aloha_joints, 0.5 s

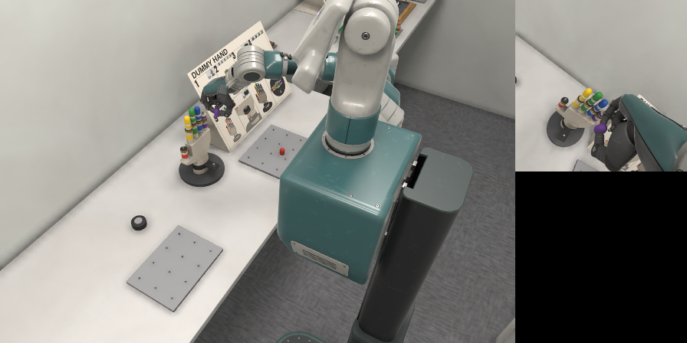R joints 31 71 -34 116 49 -66 42, 517 -306 1011, 2 -1 -100, 100 -3 2, 5, tips 18 32 107, 18 60 108, 6 45 63, -10 43 56, -22 41 50. Torso joints 776. Base. Camera -84 516 1809, 35 -61 -71, -87 -50 0
[0.540, 1.232, -0.595, 2.026, 0.863, -1.160, 0.724, 0.05, 0.018, 0.032, 0.107, 0.018, 0.060, 0.108, 0.006, 0.045, 0.063, -0.010, 0.043, 0.056, -0.022, 0.041, 0.050, 0.776, 0.000, 0.000, 0.000]

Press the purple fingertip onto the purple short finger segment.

[0.677, 1.081, -0.619, 1.782, 0.877, -1.182, 0.543, 0.00, 0.018, 0.035, 0.104, 0.019, 0.054, 0.105, 0.006, 0.044, 0.063, -0.011, 0.042, 0.057, -0.021, 0.041, 0.050, 0.776, 0.000, 0.000, 0.000]
